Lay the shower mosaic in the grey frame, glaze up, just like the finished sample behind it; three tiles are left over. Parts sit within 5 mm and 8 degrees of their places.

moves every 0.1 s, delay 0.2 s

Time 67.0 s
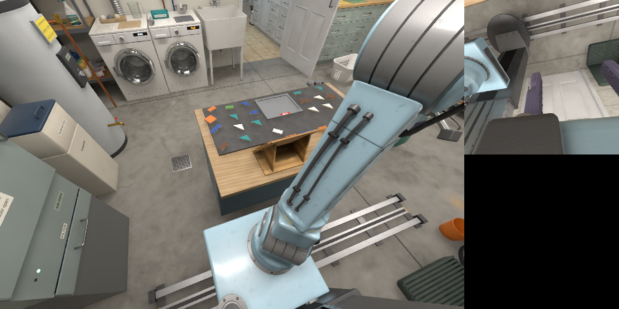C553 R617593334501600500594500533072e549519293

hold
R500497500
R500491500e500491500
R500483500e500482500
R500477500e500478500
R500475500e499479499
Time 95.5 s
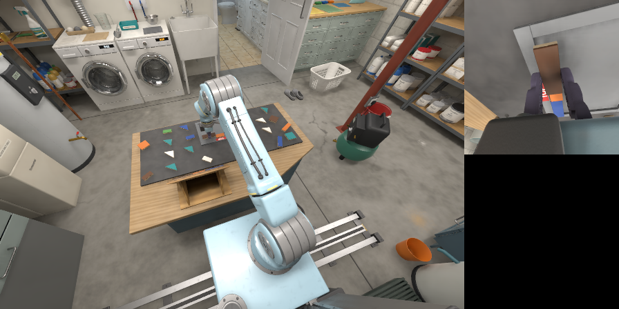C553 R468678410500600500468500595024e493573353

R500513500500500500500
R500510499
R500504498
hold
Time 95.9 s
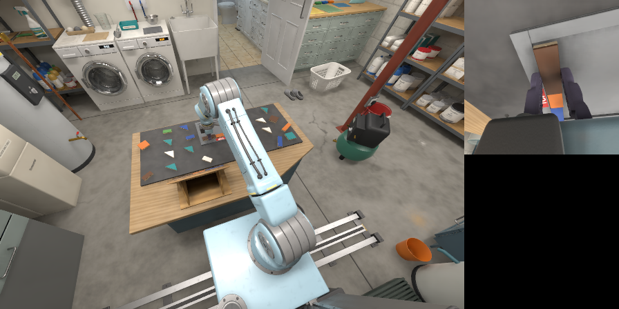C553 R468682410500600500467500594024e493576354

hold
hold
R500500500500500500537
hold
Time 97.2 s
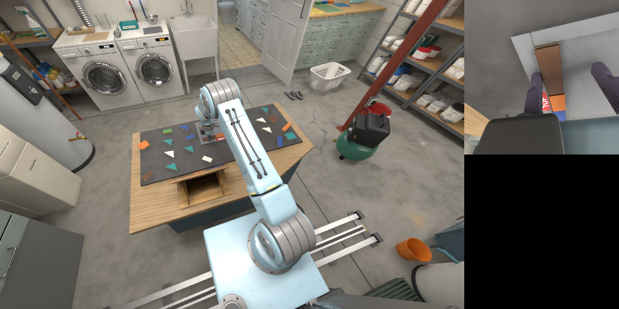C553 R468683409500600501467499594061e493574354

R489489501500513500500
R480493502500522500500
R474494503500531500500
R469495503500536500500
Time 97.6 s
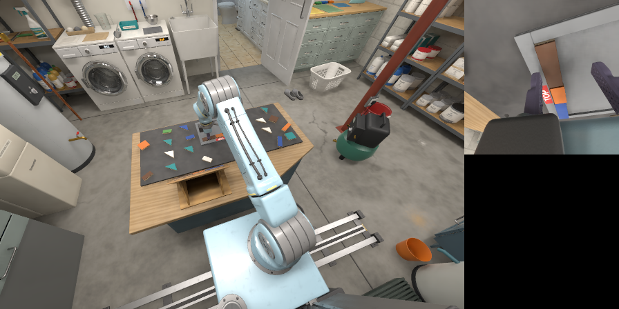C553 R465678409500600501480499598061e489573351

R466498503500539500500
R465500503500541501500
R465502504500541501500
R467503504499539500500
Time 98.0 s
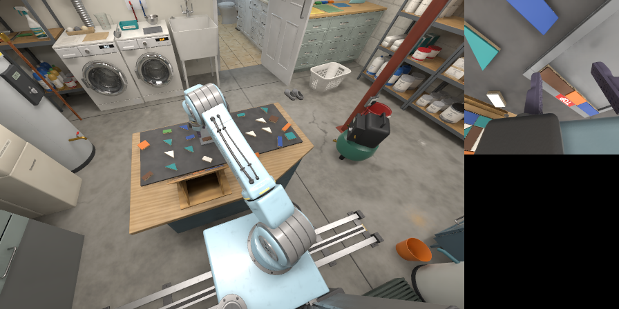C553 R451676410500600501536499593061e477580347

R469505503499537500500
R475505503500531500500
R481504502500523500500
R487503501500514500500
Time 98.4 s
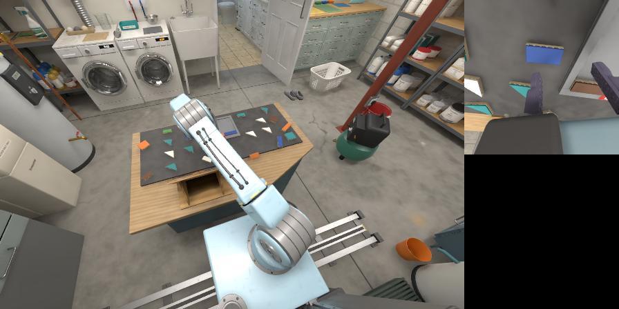C553 R437677412500600500581500558061e469592345

R494502501500506500500
hold
hold
hold
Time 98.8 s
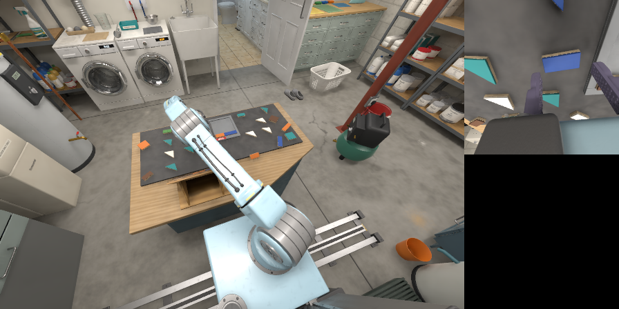C553 R433679412500600500591500542061e467596345

R500507500500501500500
R500513500500502500500
R500514501
R500510501
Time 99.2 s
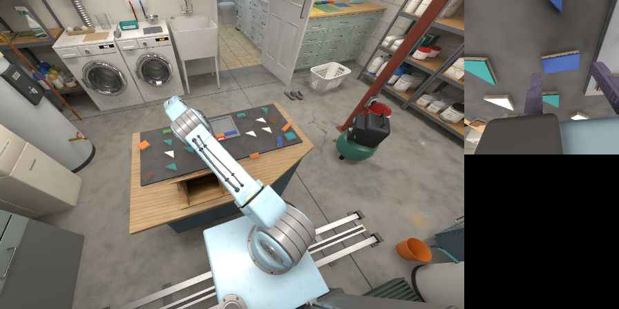C553 R433681412500600500591500541061e467598345

R500506500
hold
hold
hold
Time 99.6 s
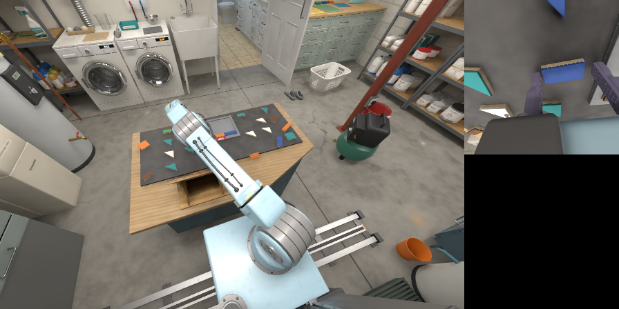C553 R433684412500600500591500541061e467600346

R500500500500500500486
hold
hold
hold
R500500500500500500492
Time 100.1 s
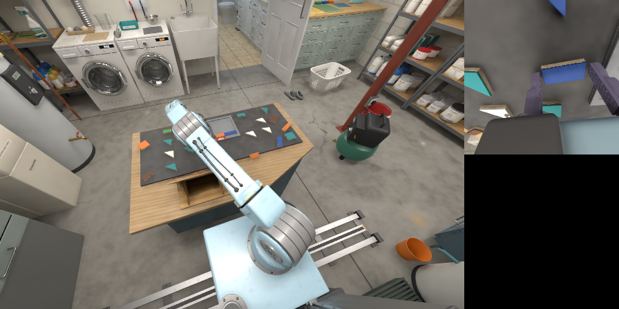C553 R433684412500600500591500541051e467600346

hold
hold
R500500500500500500504
R500495500e497498496
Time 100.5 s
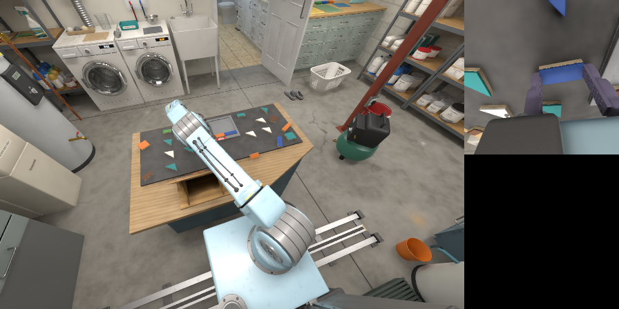C553 R433684412500600500591500541050e467600346

R500487500
R507484500500501500500
R520487502500502500500
R533491505500504500500
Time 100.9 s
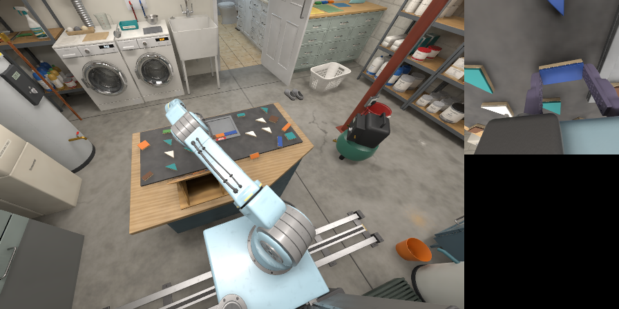C553 R433681412500600500591500541050e467596344

R543494507500505500500
R543497506500505500500
R534500504500504500500
R521501503
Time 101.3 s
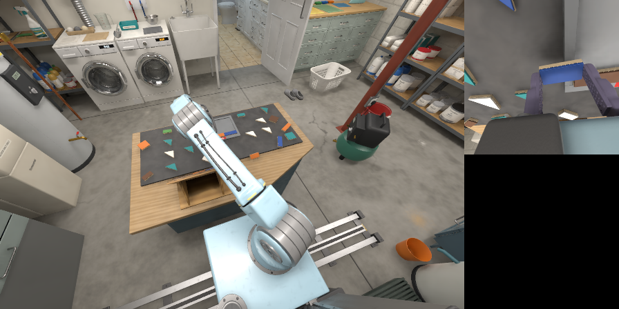C553 R448677415500600501594500535050e473586346

hold
R502500500
hold
hold
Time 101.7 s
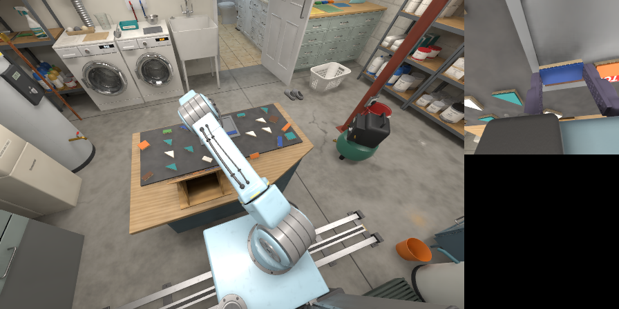C553 R456677416500600500595500532050e475585347

R499503500
R499507500500500499500
R499511500
R500513500
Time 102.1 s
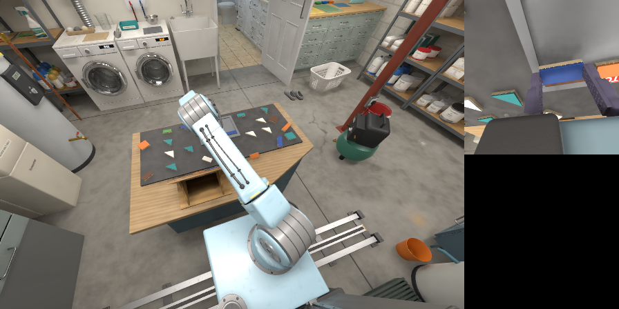C553 R456679416501600500595499533050e475586347

R500510498
R499504497
R498500498
hold
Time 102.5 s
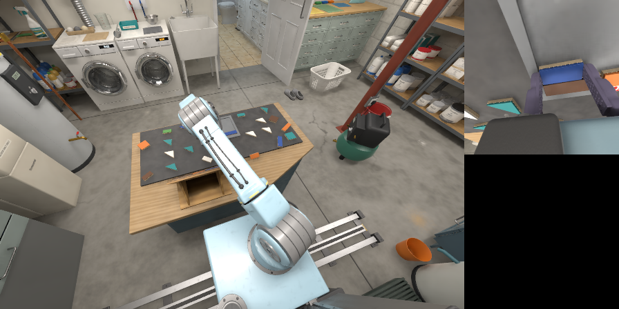C553 R456683415501600501595499533050e474588348

hold
hold
hold
R500500500500500500514
R500500500500500500508
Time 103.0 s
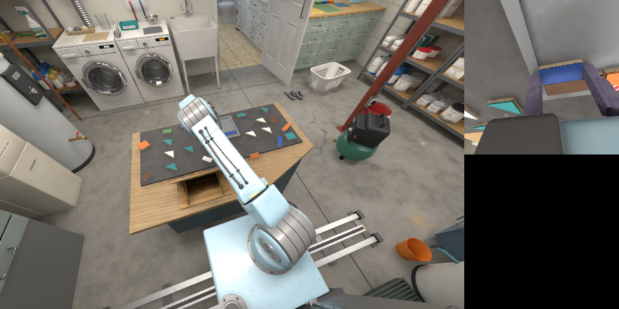C553 R456683415501600501595499533050e474588348

hold
R500500500
hold
R499500499
R498498499
R498492500
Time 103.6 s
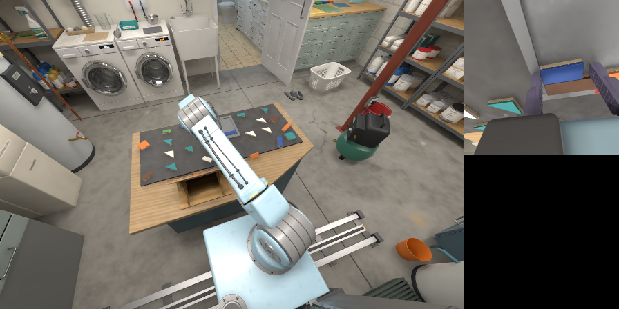C553 R455683415501600501595499533058e474588348

R501487501
R513489502500503500500
R526493505500506500500
R540495508500510501500
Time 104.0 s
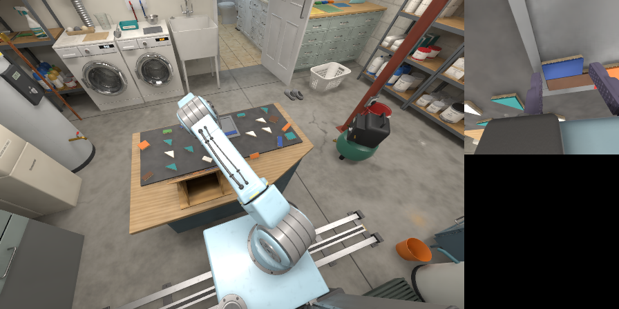C553 R456679415501600501595499532058e475585347

R549496510500512501500
R556496511500513500500e522491510
R558497511500514500500
R559497512500514500500
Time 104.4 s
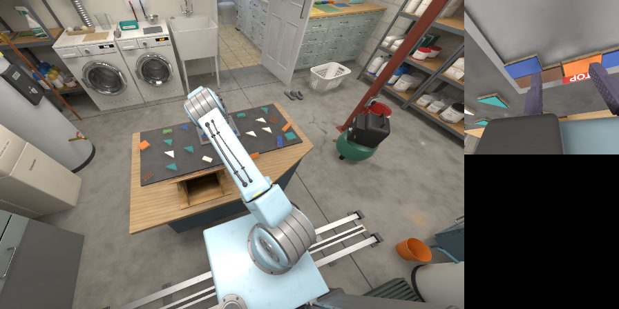C553 R474677419500600501599500517058e484580351

R560498512500514500500
R559500512500514500500
R559500512500514500500
R559500512500514500500
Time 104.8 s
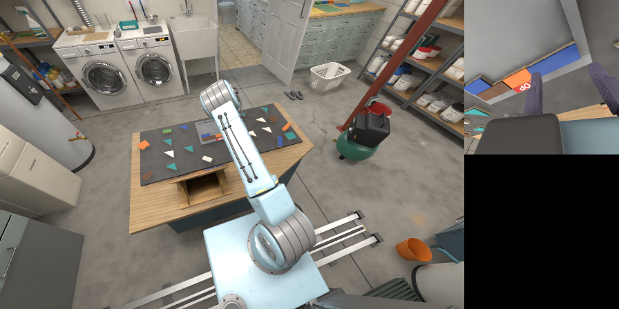C553 R500676424500600501600500495058e496578357

R560500511500515500500
R560501511500514500500e529510513
R558501512500514500500
R558502512500514500500
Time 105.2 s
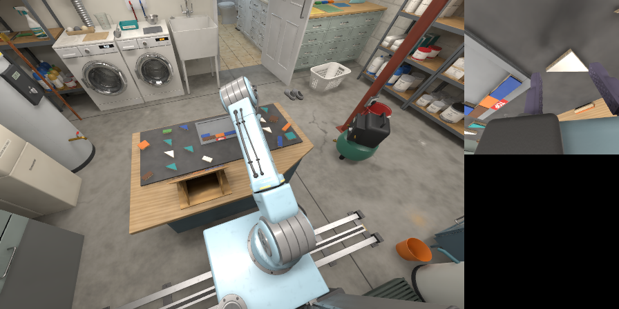C553 R527676429500600501596500473058e510580363

R560502512500514500500
R560502512500514499500
R558503512500514500500
R556503511500513500500
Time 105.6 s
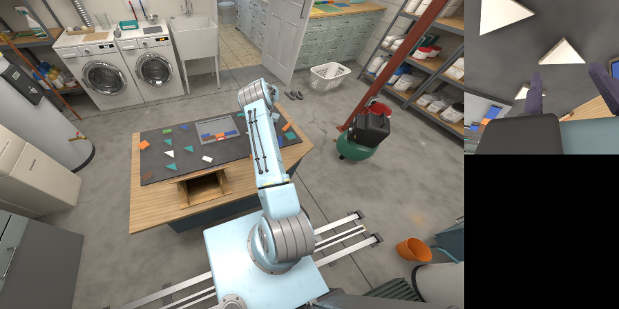C553 R553677434500600500589500454058e526587368

R552503510501512500500
R538502508501510500500
R527502506500507500500
R514502503
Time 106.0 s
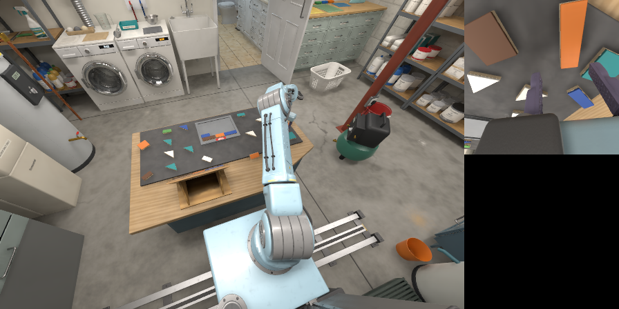C553 R576678439500600501578500437058e542597371

hold
R500499500
hold
R500501500500500500477
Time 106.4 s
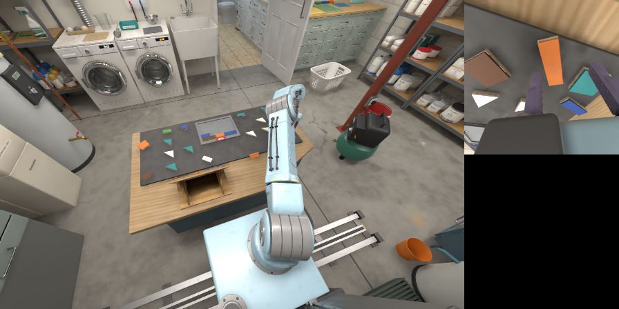C553 R581678440500600500575500434058e546600371

R500506499
R499512499500499500500
R499513499
R500511500
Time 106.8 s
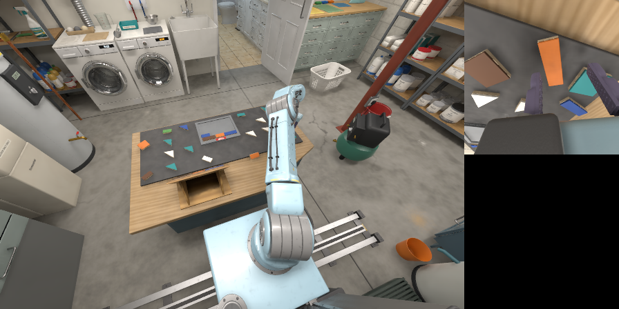C553 R581680440500600500575500434046e546601371

R500506500
R500502500
hold
hold
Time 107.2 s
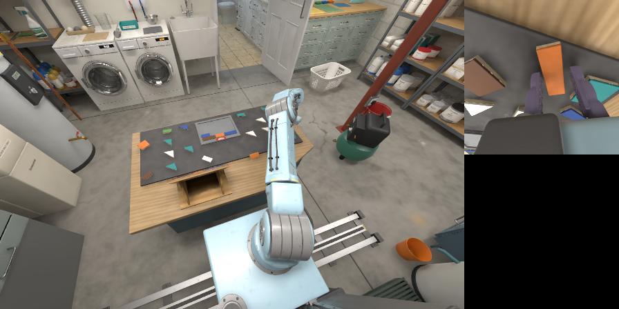C553 R581684440500600500576500435035e546603372

R500500500500500499486
hold
hold
hold
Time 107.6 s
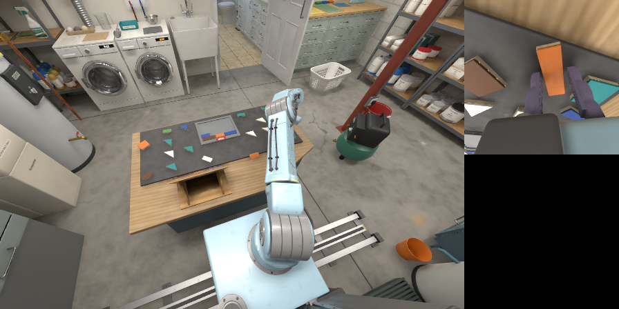C553 R581684440501600500576499435025e545603372

R500500500500500500492
hold
R500499500
R500491500500500500504
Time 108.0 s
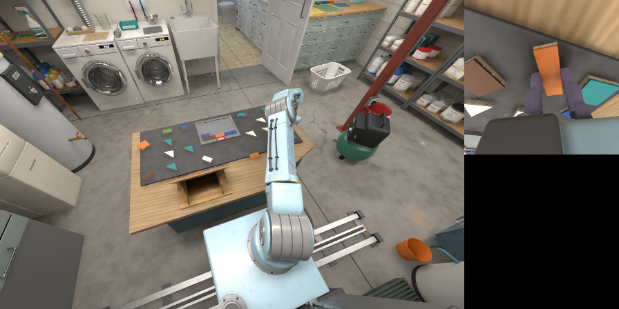C553 R581684439501600500576499435024e545603372

R498484500500498500500
R486486500500491501500
R471491500500483501500
R456494500500475500500e471482498
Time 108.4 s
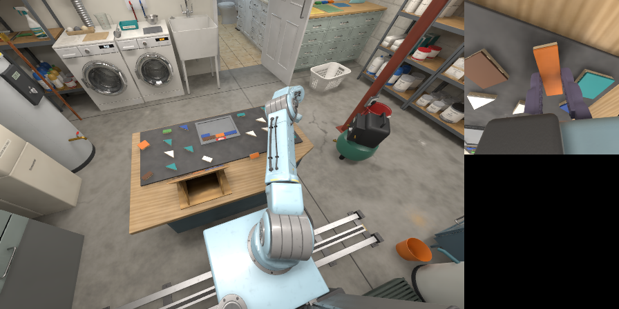C553 R579679440500600501580500440024e544598371

R447494500501468499500e465481497
R440495500501464500500e464482495
R437496500501462500500e468483494
R436496500502461500500
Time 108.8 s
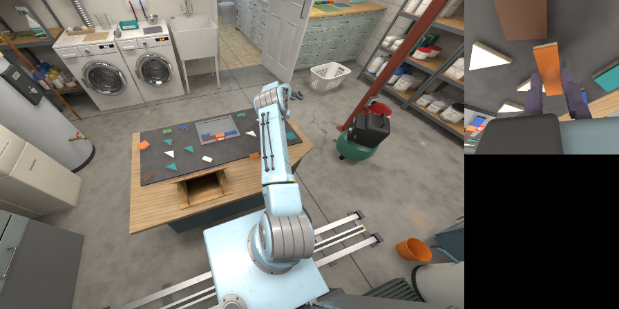C553 R556677440500600501598500482024e530590369

R436497500502461499500
R436498501501461499500
R435499501501461499500
R436499501502462499500
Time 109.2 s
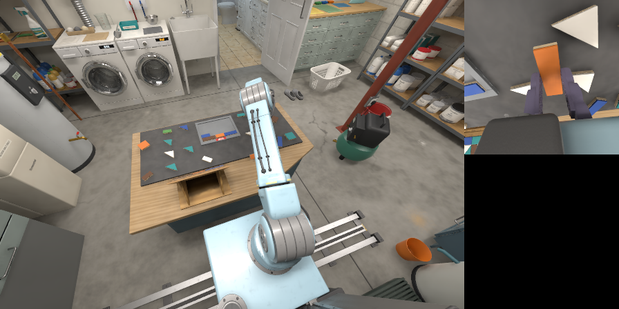C553 R528676440499600503591499541024e518586367

R435500500502462499500
R436501500502462499500
R436501500502461499500
R436501500502461499500
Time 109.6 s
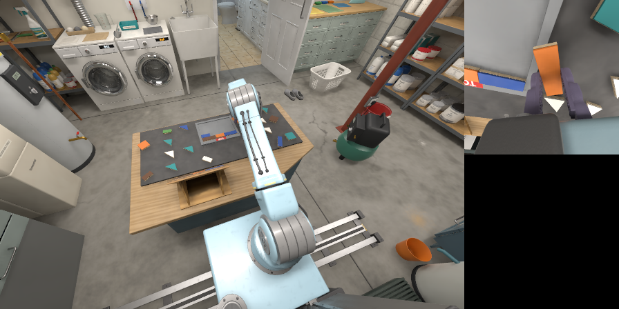C553 R499676440499600505553496585024e507587364

R436502501502462498500
R439502501502464498500
R445503500502467499500
R457503500502474499500
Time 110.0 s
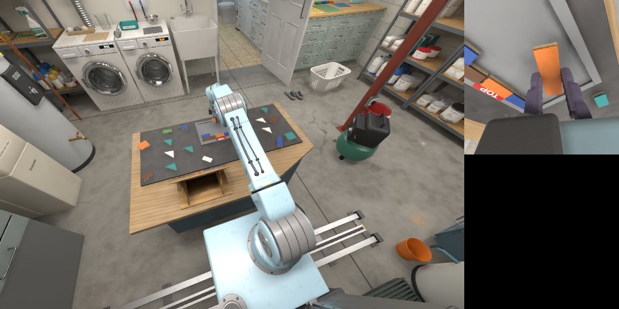C553 R471677440498600507497493600024e496596363

R470502501502482499500
R484501501501490500500
hold
R500500500
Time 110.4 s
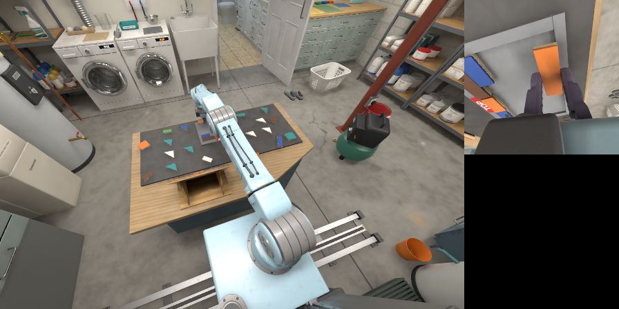C553 R457678440497600508468491594024e491607363

hold
hold
R501502499
R502506499
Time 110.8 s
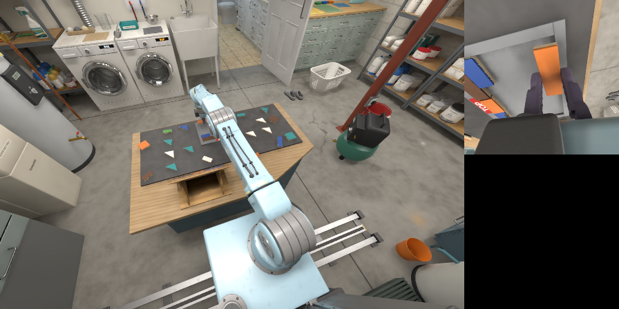C553 R457678440497600508468491594024e491607363

R501511500
R500514500
R498509501
R497503502
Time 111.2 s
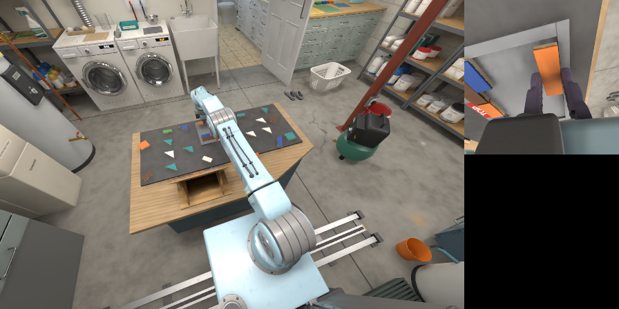C553 R458682440497600508468491594024e491609363

hold
hold
hold
hold
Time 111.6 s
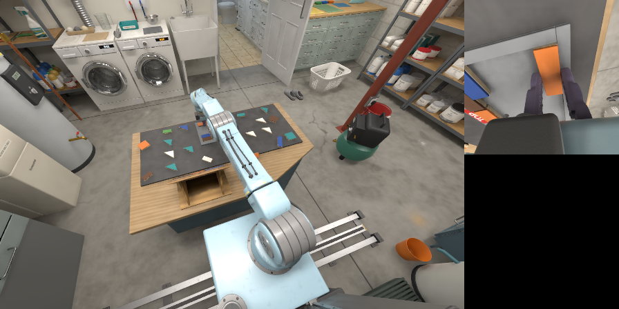C553 R457683440497600508468491594024e491612363

hold
R498499500
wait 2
R498500500500500501537
hold
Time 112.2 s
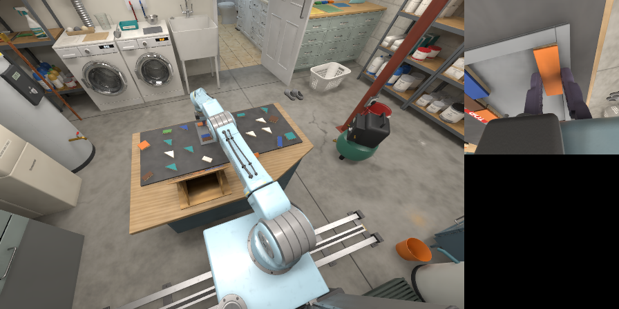C553 R457683440497600508468491594024e491612363

hold
hold
hold
hold
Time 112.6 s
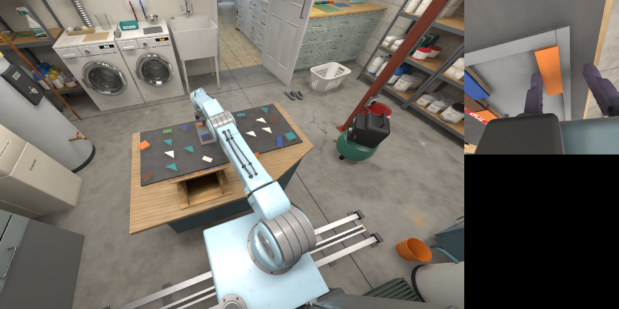C553 R457683440497600508468491594061e491612363

R500500500
R500500499
R501498498
R501493498
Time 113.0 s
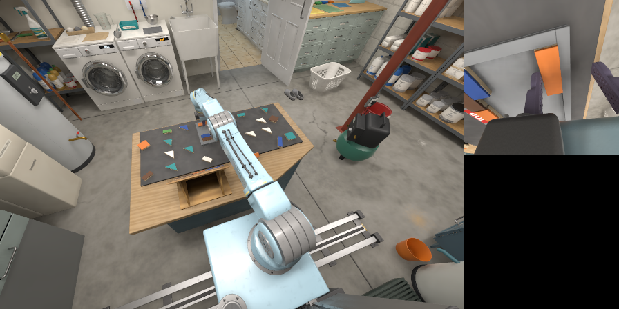C553 R457683440496600508468491594061e491611363

R502488497500501500500
R507489494501504500500
R512493489501507501500e499462492
R514496486502509502500e500461491
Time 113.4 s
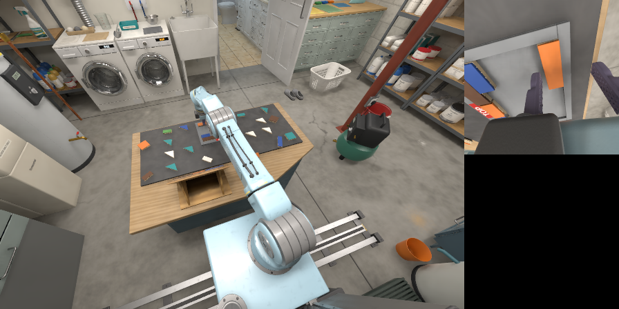C553 R458679438497600509471490595061e491602362

R518497483502512502500
R523496480502515503500
R525496478503516503500
R527497475503517504500
